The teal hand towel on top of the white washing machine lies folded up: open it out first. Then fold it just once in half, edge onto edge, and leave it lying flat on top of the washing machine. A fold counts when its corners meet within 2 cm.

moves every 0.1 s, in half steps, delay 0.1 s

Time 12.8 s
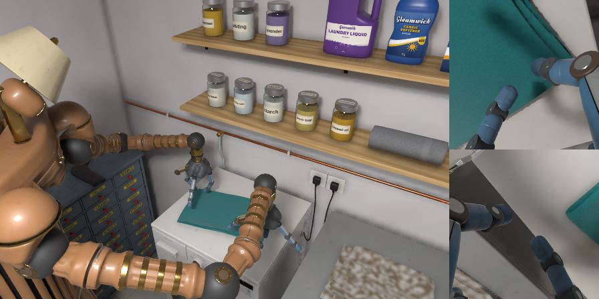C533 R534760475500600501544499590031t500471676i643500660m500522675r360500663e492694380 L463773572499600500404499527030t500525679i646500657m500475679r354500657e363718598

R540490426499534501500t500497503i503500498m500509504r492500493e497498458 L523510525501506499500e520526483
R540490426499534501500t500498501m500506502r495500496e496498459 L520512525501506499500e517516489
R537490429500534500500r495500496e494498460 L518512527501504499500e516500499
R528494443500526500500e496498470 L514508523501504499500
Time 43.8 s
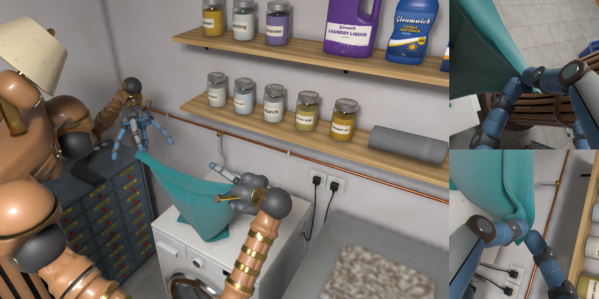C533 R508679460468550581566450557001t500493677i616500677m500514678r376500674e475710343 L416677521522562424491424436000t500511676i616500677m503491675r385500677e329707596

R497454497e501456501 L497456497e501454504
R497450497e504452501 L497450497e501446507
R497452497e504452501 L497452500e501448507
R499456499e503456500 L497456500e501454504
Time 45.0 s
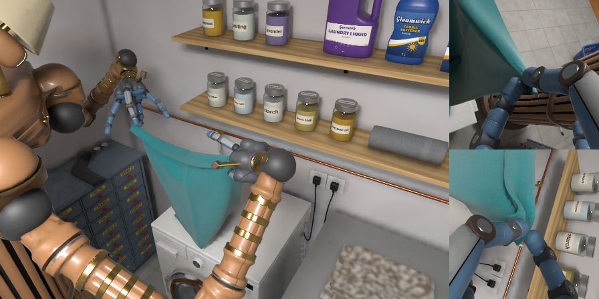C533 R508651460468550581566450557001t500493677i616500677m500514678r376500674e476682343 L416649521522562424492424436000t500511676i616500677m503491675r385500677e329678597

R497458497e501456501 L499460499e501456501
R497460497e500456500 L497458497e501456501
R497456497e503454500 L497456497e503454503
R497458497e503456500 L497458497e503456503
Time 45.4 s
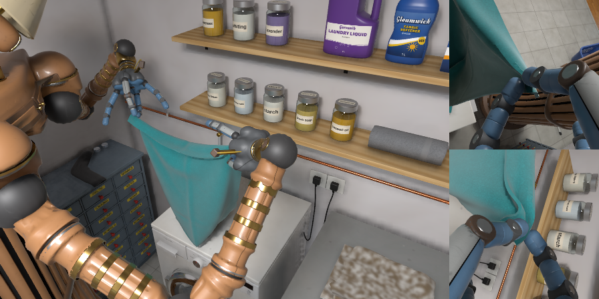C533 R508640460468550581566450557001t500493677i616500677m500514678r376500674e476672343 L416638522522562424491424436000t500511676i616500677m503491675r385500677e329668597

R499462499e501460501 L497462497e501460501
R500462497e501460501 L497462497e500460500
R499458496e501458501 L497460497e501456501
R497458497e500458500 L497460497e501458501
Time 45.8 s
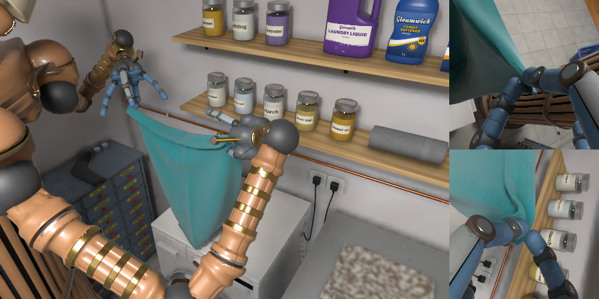C533 R508632460468550581566450557001t500493677i616500677m500514678r376500674e476663343 L416630521522562424491424436000t500511676i616500677m503491675r385500677e329659597

R497458497e500456500 L497458497e501456501
R497458497e500456500 L496456499e501454501
R497456497e500456500 L496456499e501454501
R497458497e500456500 L497458497e501456501
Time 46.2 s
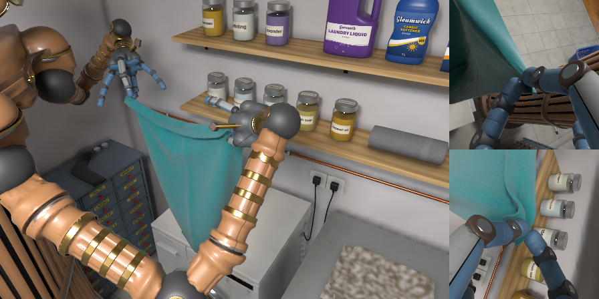C533 R508622460468550581566450557001t500493677i616500677m500514678r376500674e476653343 L416620522522562424491424436000t500511676i616500677m503491675r385500677e329649597

R497458497e501456499 L497458497e503456503
R497462497e500460500 L497462497e501460501
R497458497e501458501 L499460499e501456501
R497458497e501456501 L497460497e501456501
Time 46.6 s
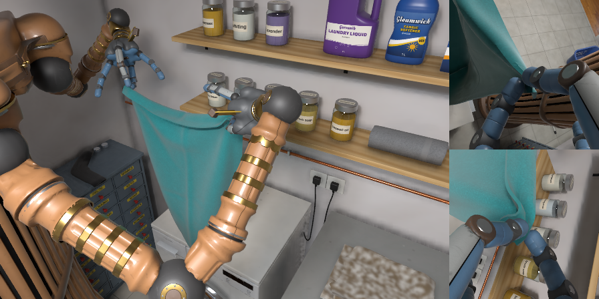C533 R508613460468550581566450557001t500493677i616500677m500514678r376500674e476644343 L416611522522562424491424436000t500511676i616500677m503491675r385500677e329640597

R497458497e503456500 L497458497e503456503
R497462497e500460500 L497460497e501458501
R497458497e500458500 L497460497e501456501
R497456497e501456501 L497458497e501456501
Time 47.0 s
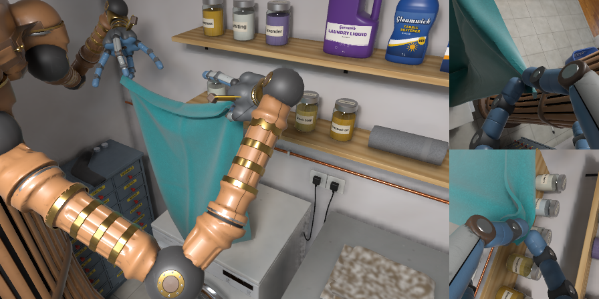C533 R508604460468550581566450557001t500493677i616500677m500514678r376500674e476634343 L416601522522562424491424436000t500511676i616500677m503491675r385500677e329631597

R497458497e500456500 L497458497e501456501
R499460496e500456500 L497458497e501456501
R499460496e500458500 L497460497e501458501
R497462497e500460500 L497464497e501462499
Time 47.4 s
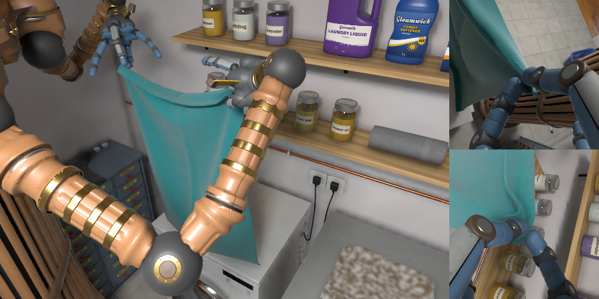C533 R508593460468550581566450557001t500493677i616500677m500514678r376500674e476625343 L416591522522562424491424436000t500511676i616500677m503491675r385500677e329621597

R497468497e497464500 L497470497e501468496
R496476496e497472500 L497476497e500474497
R496482496e500480500 L497482497e501480501
R497488497e503486500 L497488497e503486503
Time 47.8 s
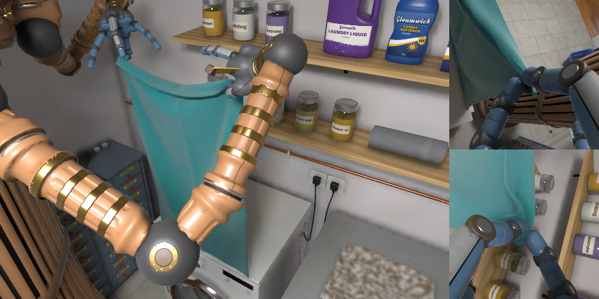C533 R508587460468550581565450557001t500493677i616500677m500514678r376500674e475617343 L416585522522562424491424436000t500511676i616500677m503491675r385500677e329614595

L497494497
hold
hold
hold
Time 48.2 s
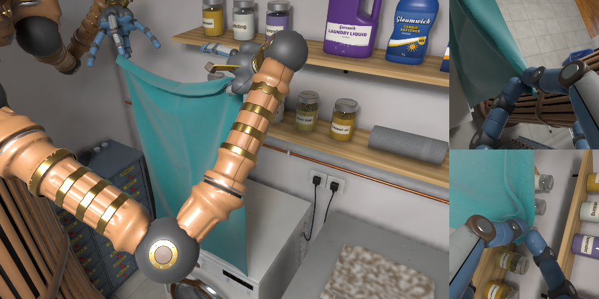C533 R508586460468550581566450557001t500493677i616500677m500514678r376500674e475616343 L416583522522562424492424436000t500511676i616500677m503491675r385500677e329613596

hold
hold
hold
hold
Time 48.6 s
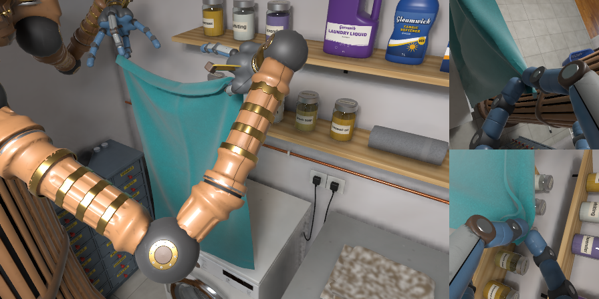C533 R508585460468550581566450557001t500493677i616500677m500514678r376500674e475616343 L416583522522562424491424436000t500511676i616500677m503491675r385500677e329613596

hold
hold
hold
hold
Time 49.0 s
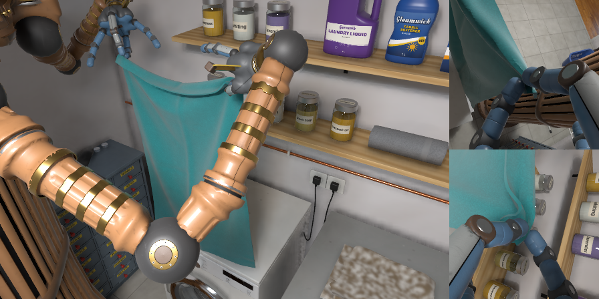C533 R508585460468550581566450557001t500493677i616500677m500514678r376500674e475616343 L416583522522562424491424436000t500511676i616500677m503491675r385500677e329613596

hold
hold
hold
hold
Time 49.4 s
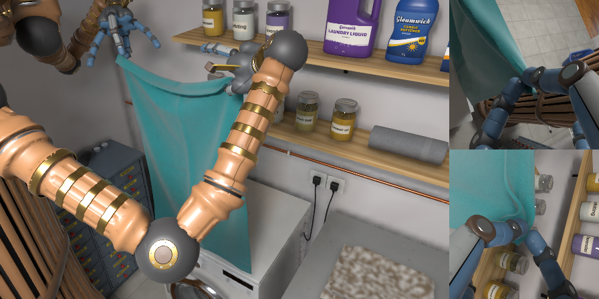C533 R508585460468550581566450557001t500493677i616500677m500514678r376500674e475616343 L416583522522562424491424436000t500511676i616500677m503491675r385500677e329613596

hold
hold
hold
hold
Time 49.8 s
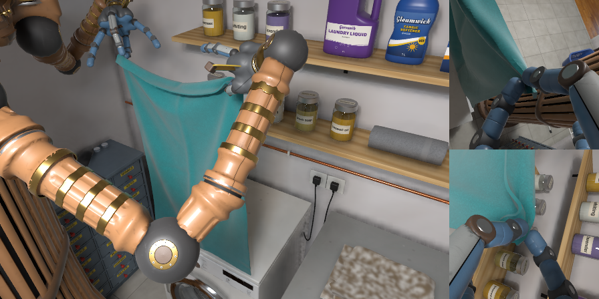C533 R508585460468550581566450557001t500493677i616500677m500514678r376500674e475616343 L416583522522562424491424436000t500511676i616500677m503491675r385500677e329613596

hold
hold
hold
hold
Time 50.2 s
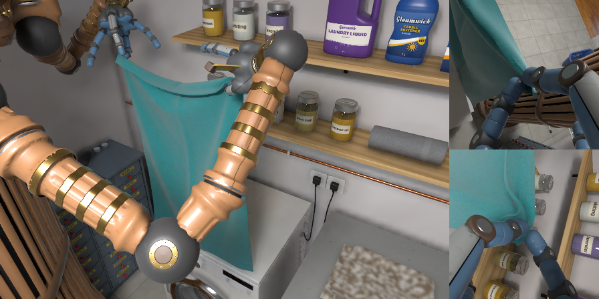C533 R508585460468550581566450557001t500493677i616500677m500514678r376500674e475616343 L416583522522562424491424436000t500511676i616500677m503491675r385500677e329613596

hold
hold
hold
hold
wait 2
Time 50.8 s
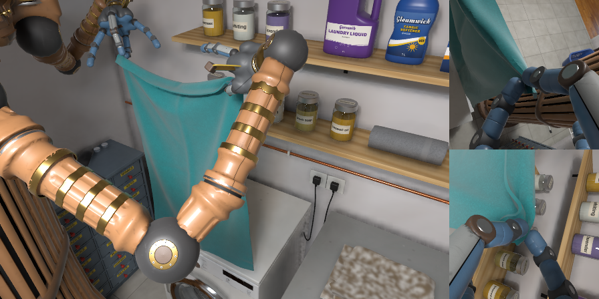C533 R508585460468550581566450557001t500493677i616500677m500514678r376500674e475616343 L416583522522562424491424436000t500511676i616500677m503491675r385500677e329613596

hold
hold
hold
hold
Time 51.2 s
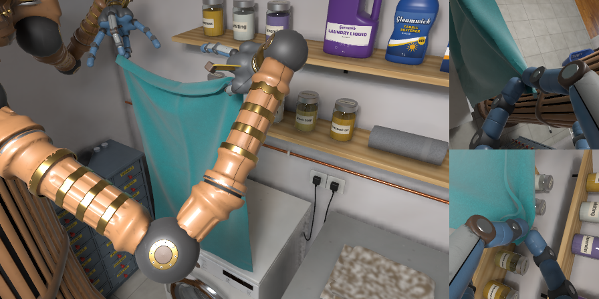C533 R508585460468550581566450557001t500493677i616500677m500514678r376500674e475616343 L416583522522562424491424436000t500511676i616500677m503491675r385500677e329613596

hold
hold
hold
hold
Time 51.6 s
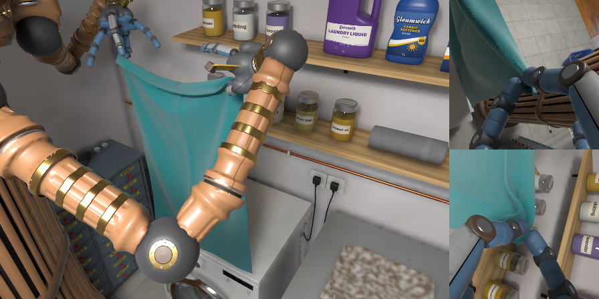C533 R508585460468550581566450557001t500493677i616500677m500514678r376500674e475616343 L416583522522562424491424436000t500511676i616500677m503491675r385500677e329613596

hold
hold
hold
hold
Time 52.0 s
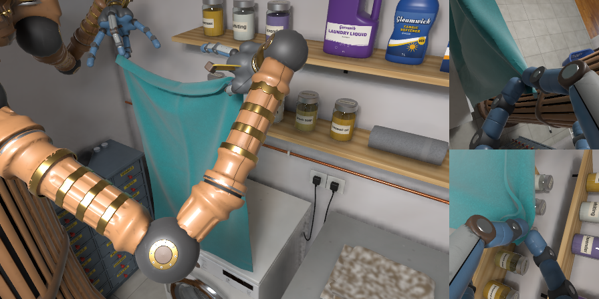C533 R508585460468550581566450557001t500493677i616500677m500514678r376500674e475616343 L416583522522562424491424436000t500511676i616500677m504491675r385500677e329613596

hold
hold
hold
hold
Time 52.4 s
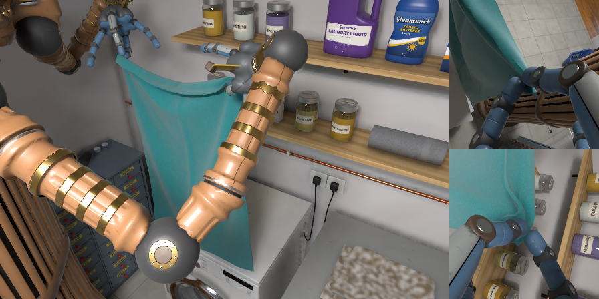C533 R508585460468550581566450557001t500493677i616500677m500514678r376500674e475616343 L416583522522562424491424436000t500511676i616500677m504491675r385500677e329613596

hold
hold
hold
hold
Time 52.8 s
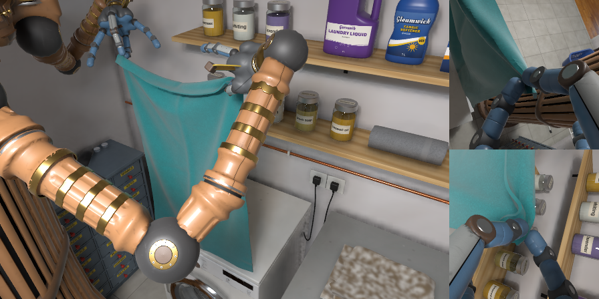C533 R508585460468550581566450557001t500493677i616500677m500514678r376500674e475616343 L416583522522562424491424436000t500511676i616500677m504491675r385500677e329613596

hold
hold
hold
hold
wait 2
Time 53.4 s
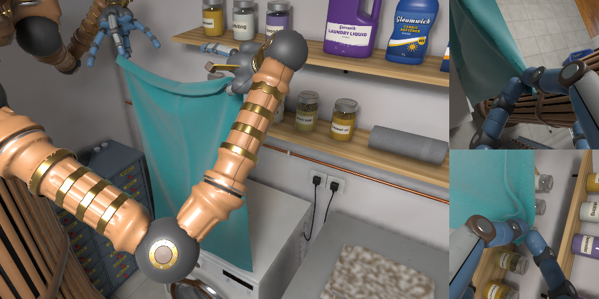C533 R508585460468550581566450557001t500493677i616500677m500514678r376500674e475616343 L416583522522562424491424436000t500511676i616500677m504491675r385500677e329613596

hold
hold
R497500497
hold
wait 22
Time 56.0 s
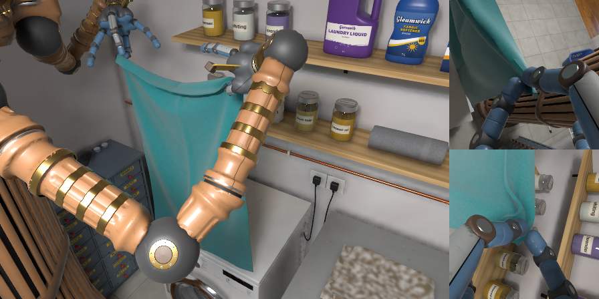C533 R508585460468550581566450557001t500493677i616500677m500514678r376500674e475616343 L416583522522562424491424436000t500511676i616500677m504491675r385500677e329613596

hold
hold
hold
hold
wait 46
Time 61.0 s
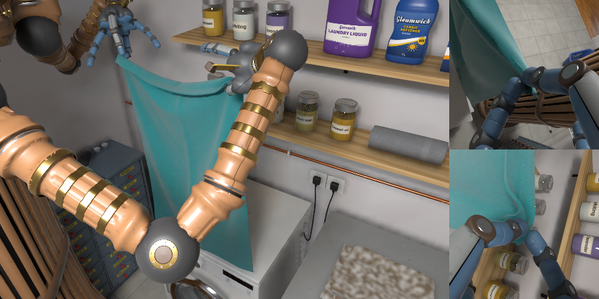C533 R508585460468550581566450557001t500493677i616500677m500514678r376500674e475616343 L416583522522562424491424436000t500511676i616500677m504491675r385500677e329613596

hold
hold
hold
hold
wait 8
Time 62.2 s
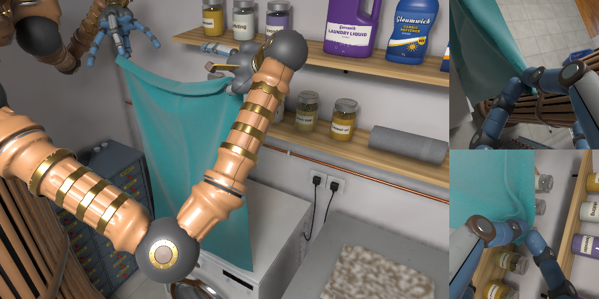C533 R508585460468550581566450557001t500493677i616500677m500514678r376500674e475616343 L416583522522562424491424436000t500511676i616500677m504491675r385500677e329613596

hold
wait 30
R497502503500502500500 L499500501503500500500
R500504508501504499500 L500500506504500499500
R501504510 L501500507504500499500
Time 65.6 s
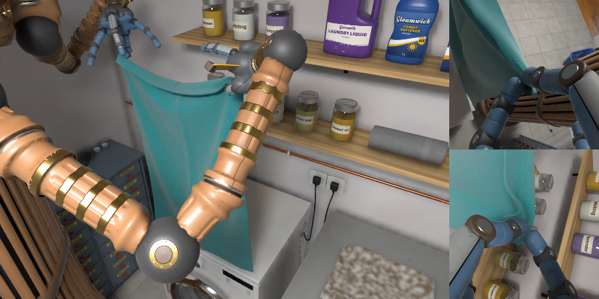C533 R508586461469550581566450556001t500493677i616500677m500514678r376500674e475616343 L416583522522563425491425435000t500511676i616500677m504491675r385500677e329612596

R503504508500502497500 L503500508507500499500
R504506507500502497500 L503502508507500499500
R504508507501502496500 L504504507507500499500
R504508507 L504504507507500499500
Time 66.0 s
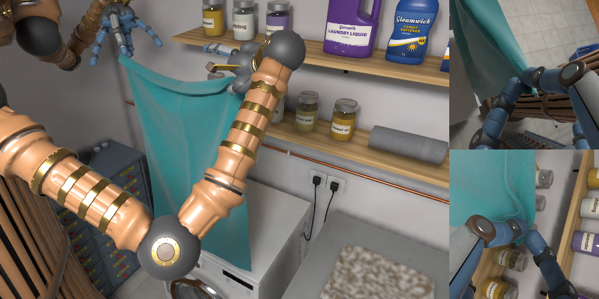C533 R509587463471550582566449555001t500493677i616500677m500514678r376500674e475616344 L417583525522566428491428431000t500510676i616500677m504491675r385500677e329609597

R503506506500502497500 L503504506507500499500
R503506506 L503504506507500499500
R506506508501502496500 L504506507507500499500
R510512516503504494500 L510512516510500499500e516492507
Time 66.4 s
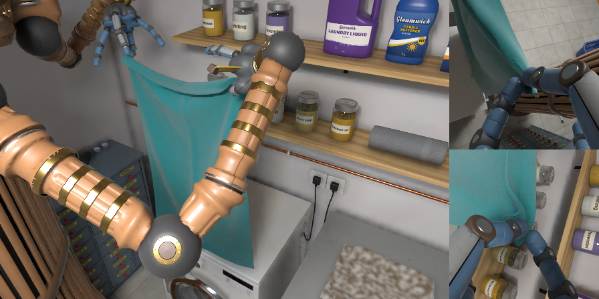C533 R511588466473551582565447554001t500493677i616500677m500514678r376500674e476616345 L419584527523569432490432428000t500510676i616500677m504491675r385500677e330607599

R513520524501504493500 L514518523517502497500
R520526531501504490500 L520524531521502496500
R524530538503508489500 L525530537525502494500
R527538544503508489500 L528536542530502493500e520484511
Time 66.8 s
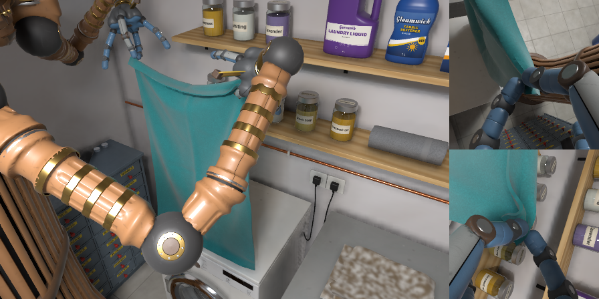C533 R516593472479551583563443552001t500493677i616500677m500514678r376500674e476618349 L423589534524577441487442420000t500510676i616500677m504491675r385500677e333605601

R530546547503508486500 L528544545533502493500e520490509
R530550547503510486500 L530548544534500494500e516492507
R527550544503510486500 L530550541534500494500e514494506
R528550542504510484500 L527550541535502493500e513498504
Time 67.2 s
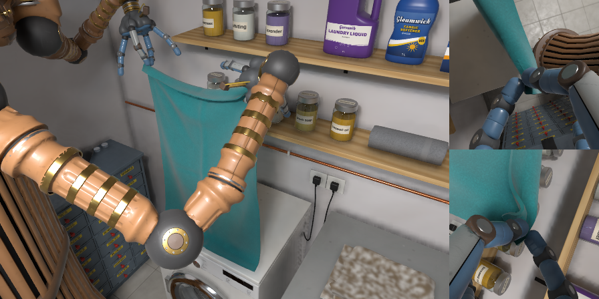C533 R523603484488551585560436547001t500493677i616500677m500514678r376500674e475622354 L431600545526588460484463409000t500510676i616500677m504491675r385500677e336603602

R527552544504510484500 L527550541535502493500
R525552542503510486500e493518521 L528548540535502493500
R528552542503510486500 L528550540535502493500
R528552542504510484500 L527550541537502492500
